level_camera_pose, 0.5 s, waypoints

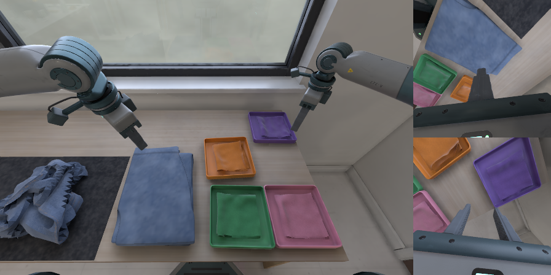R 364 480 495, 0 100 1, 60 -1 80, 60. L -192 394 316, 12 98 13, -72 0 69, 0. Base. Head 0 49. Camera 652, 0 75 66, 100 0 0
R591620374500600501560499580060 L452598329512598513428500569000 B500500500 E500500

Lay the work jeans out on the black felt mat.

R577607361499600499497501600060
